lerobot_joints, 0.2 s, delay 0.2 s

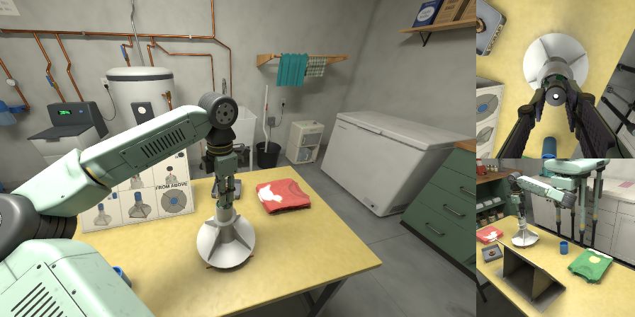R joints -52 108 61 115 60 106 1, 591 -68 1033, 0 0 -100, -96 -28 0, 28. Torso joints 613. Base. Camera 244 -22 1365, 83 -22 -52, -25 -97 0
{"j1.pos": -52.2, "j2.pos": 108.3, "j3.pos": 61.0, "j4.pos": 115.1, "j5.pos": 60.1, "j6.pos": 106.3, "j7.pos": 1.4, "grip.pos": 23, "t1.pos": 612.6, "forward.pos": 0.0, "left.pos": 0.0, "turn_left.pos": 0.0}

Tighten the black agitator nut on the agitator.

{"j1.pos": -51.9, "j2.pos": 107.9, "j3.pos": 60.9, "j4.pos": 115.1, "j5.pos": 60.2, "j6.pos": 106.6, "j7.pos": 54.5, "grip.pos": 20, "t1.pos": 612.9, "forward.pos": 0.0, "left.pos": 0.2, "turn_left.pos": 0.0}
